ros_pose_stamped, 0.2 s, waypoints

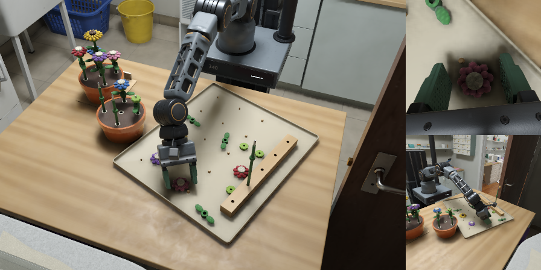R 764 57 34, 51 35 -79, 57 -82 0, 62. Base. Camera 1383 331 898, -66 -23 -71, -34 94 2
pose: {position: {x: 0.7635, y: 0.0574, z: 0.0339}, orientation: {x: -0.904, y: -0.280, z: -0.310, w: 0.095}}
gripper: {position: 0.0617}
base: {forward: 0.0000, left: 0.0000, turn_left: 0.000}

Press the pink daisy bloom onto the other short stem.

pose: {position: {x: 0.7636, y: 0.0574, z: 0.0268}, orientation: {x: -0.904, y: -0.281, z: -0.309, w: 0.094}}
